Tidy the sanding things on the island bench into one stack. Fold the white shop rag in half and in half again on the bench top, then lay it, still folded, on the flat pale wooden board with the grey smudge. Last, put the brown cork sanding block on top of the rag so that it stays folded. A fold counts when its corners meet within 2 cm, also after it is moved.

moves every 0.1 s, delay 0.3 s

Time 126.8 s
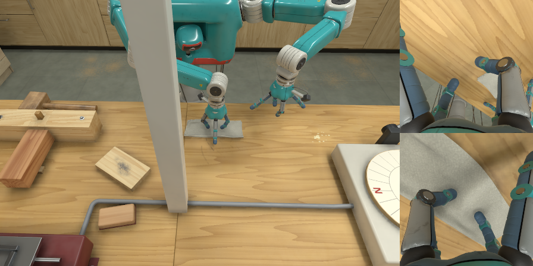C549 R518693430501600499600499496042t500473623i592500612m500527623r407500612e450621453 L572664426500600500501500400039t500526623i596500608m500474623r408500612e622598477

R500501501
R500502501
hold
R499502501
R499503501
Rt500504500m500496500
hold
R500502501t500504500
Rt500504501m500496501
R500503501t500504501m500496501
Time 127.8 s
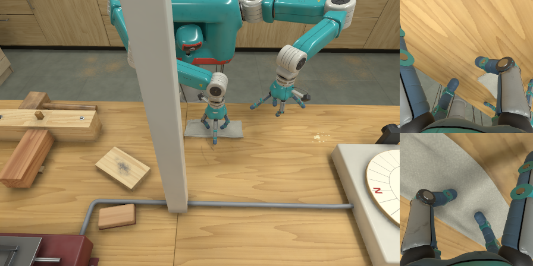C549 R518693430501600499600499496041t500473623i592500612m500527623r407500612e451621453 L572664426500600500501500400039t500526623i596500608m500474623r408500612e622598477

Rt500504500m500496500
R500503501t500505500m500495500
R500502501t500505500m500495500
hold
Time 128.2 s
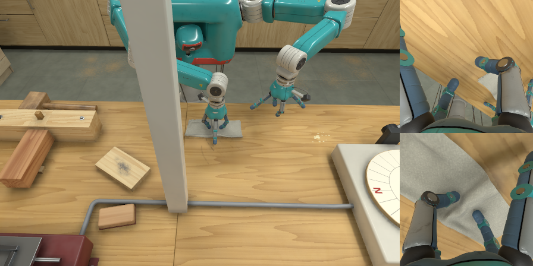C549 R518693430501600499600499496031t500479623i592500612m500522623r407500612e451621453 L572664426500600500501500400039t500526623i596500608m500474623r408500612e622598477

R500503501t500504500m500496500
Rt500504500m500496500
Rm500496501
Rt500503501m500497501
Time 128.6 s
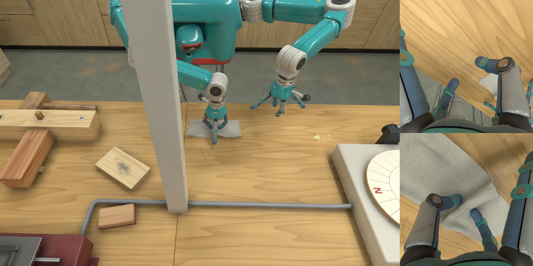C549 R518693430501600499600499496020t500484623i592500612m500518623r407500612e451621453 L572664426500600500501500400039t500526623i596500608m500474623r408500612e622598477

Rt500503501m500497501
Rt500503501m500496501
Rt500504500m500496500
R499503501t500504500m500495500
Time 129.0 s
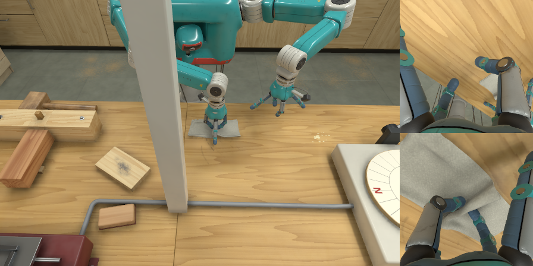C549 R518693430501600499600499496009t500489622i592500612m500512623r407500612e451621453 L572664426500600500501500400039t500526623i596500608m500474623r408500612e622598477

R499503501t500502499m500496498
Rt500507496i503500498m500489494r498500498
Rt500512493i499500500m500482489r501500501
R500502501t500514492i496500503m500480488r504500503
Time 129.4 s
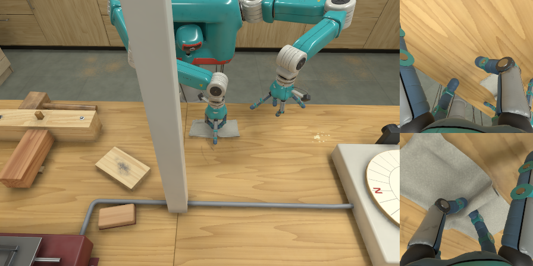C549 R518693430501600499600499496003t500493623i592500612m500509623r407500612e451621453 L572664426500600500501500400039t500526623i596500608m500474623r408500612e622598477

Ri495500504r505500503
Ri495500504r505500503
Ri494500504m500480487r506500504
Rr506500503
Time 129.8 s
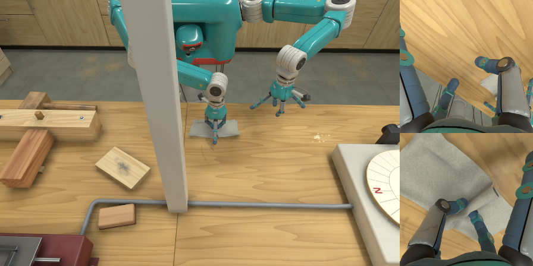C549 R518693430501600499600499496001t500494623i592500612m500508623r409500613e451621453 L572664426500600500501500400039t500526623i596500608m500474623r408500612e622598477

R500496501i496500503r506500503
R500491501i496500502r506500503
R499482501i497500502r505500503
R499472501i499500500r505500502
